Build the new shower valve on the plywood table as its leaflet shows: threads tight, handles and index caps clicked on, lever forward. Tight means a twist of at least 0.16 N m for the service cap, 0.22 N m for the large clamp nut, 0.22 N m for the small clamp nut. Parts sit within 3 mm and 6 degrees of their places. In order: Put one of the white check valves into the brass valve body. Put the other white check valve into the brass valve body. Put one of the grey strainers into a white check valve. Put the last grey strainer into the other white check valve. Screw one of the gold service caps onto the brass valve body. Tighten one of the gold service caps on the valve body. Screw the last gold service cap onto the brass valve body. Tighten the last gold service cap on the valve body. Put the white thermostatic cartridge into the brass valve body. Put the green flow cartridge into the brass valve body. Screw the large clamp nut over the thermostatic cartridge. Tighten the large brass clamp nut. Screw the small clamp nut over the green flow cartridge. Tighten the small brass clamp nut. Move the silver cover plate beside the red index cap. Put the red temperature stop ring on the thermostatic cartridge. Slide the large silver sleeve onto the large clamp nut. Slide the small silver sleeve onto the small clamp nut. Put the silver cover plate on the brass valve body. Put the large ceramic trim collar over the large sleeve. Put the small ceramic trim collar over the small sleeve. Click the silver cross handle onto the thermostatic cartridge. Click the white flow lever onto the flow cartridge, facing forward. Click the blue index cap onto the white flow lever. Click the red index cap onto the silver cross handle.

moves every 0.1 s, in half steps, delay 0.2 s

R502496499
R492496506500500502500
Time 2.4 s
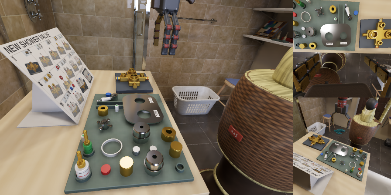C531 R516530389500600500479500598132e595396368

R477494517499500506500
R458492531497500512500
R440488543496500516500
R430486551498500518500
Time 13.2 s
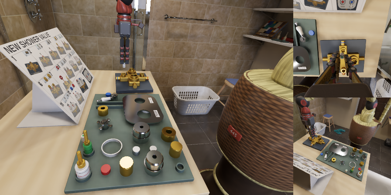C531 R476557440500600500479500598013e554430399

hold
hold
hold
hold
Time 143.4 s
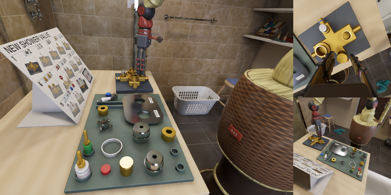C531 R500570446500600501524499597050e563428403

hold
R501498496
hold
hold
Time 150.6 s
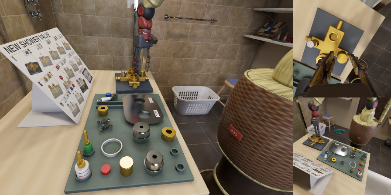C531 R500570446501600501577499564050e563428403

R502496499500438500500
R502496499500438502500
R502496499500438502500
R502496499502438500500
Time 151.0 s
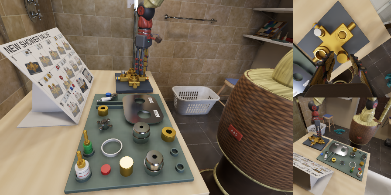C531 R500570446501600501537499593050e563428403

R502498499502440500500
R502498499500452500500
R502496499500474500500
hold
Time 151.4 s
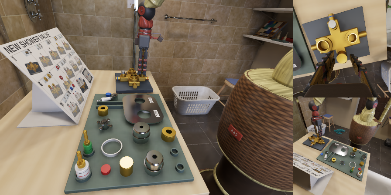C531 R500570446499600501493499600050e563428403

hold
hold
hold
hold
hold
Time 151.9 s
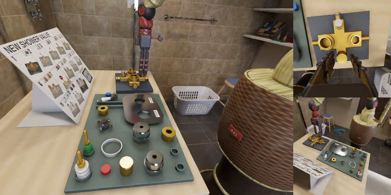C531 R500570446500600501486499599050e563428403

R502496499500500500460
R502496499500500500460
R502496499500500500460
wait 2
R502496499500500500460
R502496499500500500462
hold
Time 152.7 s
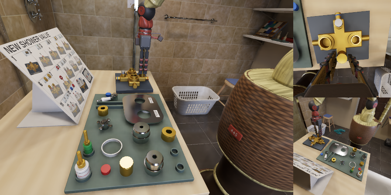C531 R500570446500600501486499599033e563428403

hold
hold
hold
hold
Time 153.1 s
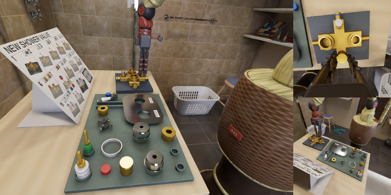C531 R500570446500600501486499599032e563428403

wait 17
R502498499500504500500
R502498499500512500500
R502496499500520500500
R502496499500522500500
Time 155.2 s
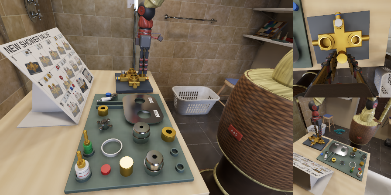C531 R500570446500600501487499599032e563428403

R502496499500492500500
hold
hold
hold
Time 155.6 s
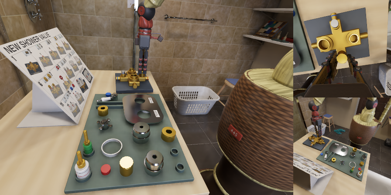C531 R500570446500600501493499600032e563428403

hold
R502496499500498500518
hold
hold
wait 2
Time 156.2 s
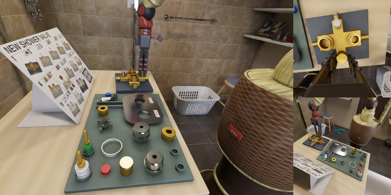C531 R500570446500600501490499600035e563428403

hold
hold
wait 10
R502478499
R502458499
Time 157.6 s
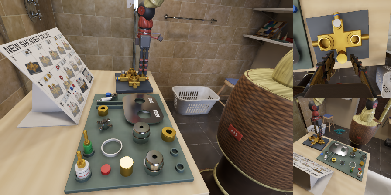C531 R500570446500600501490499599050e563428403

R501438494
R504430484
R501444463
R498468440
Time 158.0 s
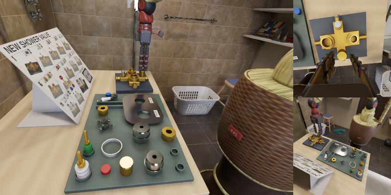C531 R500561446500600501490499599050e567421400

R498488421500502500500
R498494415500502500503
R498498413498502500503
R496498413498502500503
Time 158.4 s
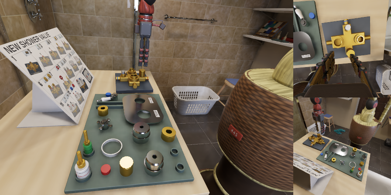C531 R500555435499600502490498600050e569417394

R499500411498502500503
R499498411498502500503
R499498411498502500496
R496498413
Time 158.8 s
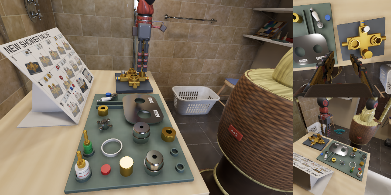C531 R499556416500600501492499600053e569414384

R499498411498502501500
R499498411
R497498411500502500500
R497500411498502500500
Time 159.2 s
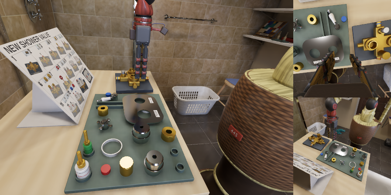C531 R498556397500600501493499600049e569413376

R496500413
R498498413498502501503
R500498414
R500498416498502500500
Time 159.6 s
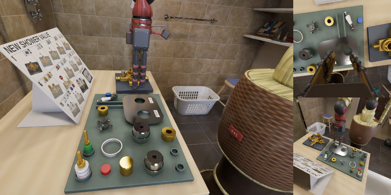C531 R497557378500600501495499600049e569412367

R498498415498502500500
R496498413498502500495
R498498413
R498498413498502501494
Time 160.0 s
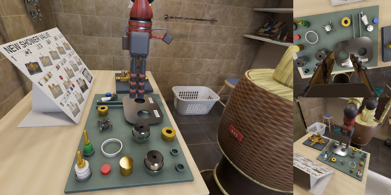C531 R496557357500600501496499600052e569412356

R498498413498502501504
R498498413498502500500
R496500415498502500500
R496502415
